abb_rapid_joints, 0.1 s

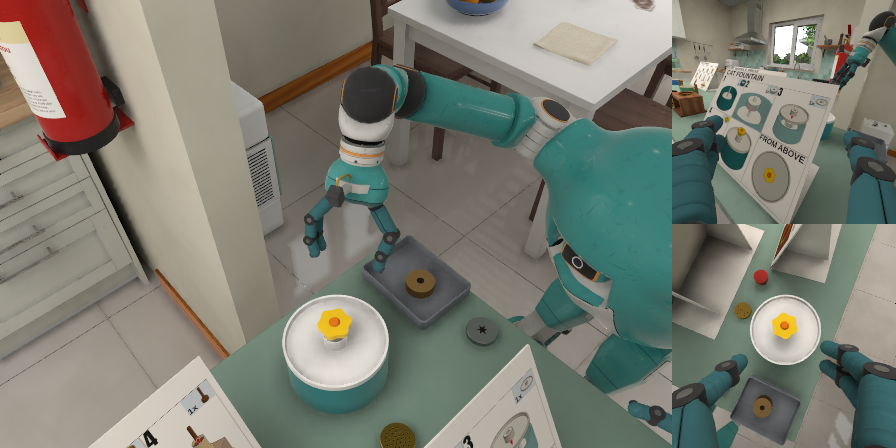R joints 141 48 -59 69 -82 99 -76, 604 -38 1104, 28 28 -92, 69 -72 -1, 79, tips 0 -49 145, 12 48 147, -12 47 146. L joints 46 48 69 128 -81 92 -93, 421 376 1079, 80 -59 -7, -59 -81 4, 126, tips 0 75 145, 12 -74 147, -12 -74 147. Torso joints 315. Base. Camera 799 454 1743, -23 -64 -73, -92 39 -5
T_ROB_R: MoveAbsJ [140.5,48.3,-59.3,68.7,-82.0,99.2,-76.4], vmax, fine, tool0;
T_ROB_R: g_MoveTo 79.3;
T_ROB_R: Set_thumb [0.0,-48.9,145.2];
T_ROB_R: Set_index [11.5,47.5,146.8];
T_ROB_R: Set_middle [-11.5,47.3,146.3];
T_ROB_L: MoveAbsJ [46.2,48.3,68.6,127.9,-81.1,91.8,-92.6], vmax, fine, tool0;
T_ROB_L: g_MoveTo 126.1;
T_ROB_L: Set_thumb [0.0,75.2,145.4];
T_ROB_L: Set_index [11.5,-74.1,146.5];
T_ROB_L: Set_middle [-11.5,-74.1,146.5];
Set_torso [315.3];
Set_base [0.0,0.0,0.0];

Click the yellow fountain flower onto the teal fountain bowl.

T_ROB_R: MoveAbsJ [141.4,51.3,-59.6,71.9,-80.0,98.0,-75.8], vmax, fine, tool0;
T_ROB_R: g_MoveTo 80.0;
T_ROB_R: Set_thumb [0.0,-49.1,145.2];
T_ROB_R: Set_index [11.5,47.4,146.6];
T_ROB_R: Set_middle [-11.5,47.7,146.3];
